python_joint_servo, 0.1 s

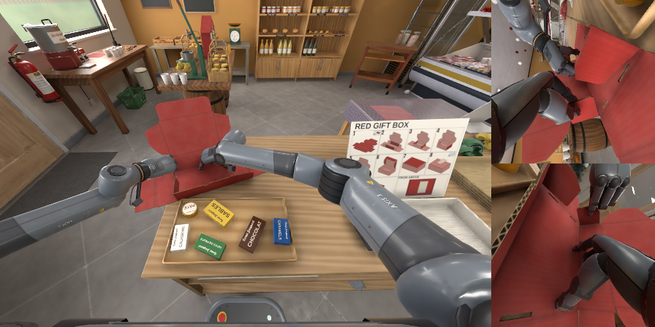R joints 70 18 -75 69 73 -38 -31, 641 148 836, 35 1 -94, 3 100 2, 72, tips 17 -12 121, 29 107 123, 6 44 75, -13 40 67. L joints 12 83 -41 106 -33 1 52, 589 303 891, 73 18 -66, -37 92 -15, 0, tips 17 -38 123, 24 -51 125, 6 -45 63, -14 -43 56. Torso joints 625. Base. Head 0 46. Camera 126 0 1382, 70 0 -72, 0 -100 0
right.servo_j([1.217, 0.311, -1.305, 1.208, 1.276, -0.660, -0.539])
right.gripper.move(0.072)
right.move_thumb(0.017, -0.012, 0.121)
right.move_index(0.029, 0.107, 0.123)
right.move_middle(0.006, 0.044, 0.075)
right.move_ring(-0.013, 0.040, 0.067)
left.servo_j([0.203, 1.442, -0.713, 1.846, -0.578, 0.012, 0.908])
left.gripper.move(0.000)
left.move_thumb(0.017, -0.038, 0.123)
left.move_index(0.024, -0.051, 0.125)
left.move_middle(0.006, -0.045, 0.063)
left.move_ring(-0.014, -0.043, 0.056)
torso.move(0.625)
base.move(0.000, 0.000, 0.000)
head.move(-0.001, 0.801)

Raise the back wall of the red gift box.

right.servo_j([1.204, 0.294, -1.309, 1.171, 1.289, -0.645, -0.562])
right.gripper.move(0.057)
right.move_thumb(0.021, -0.008, 0.122)
right.move_index(0.029, 0.106, 0.123)
left.servo_j([0.182, 1.417, -0.698, 1.836, -0.590, 0.021, 0.891])
left.move_thumb(0.024, -0.058, 0.115)
left.move_index(0.022, -0.026, 0.112)
left.move_ring(-0.013, -0.042, 0.057)
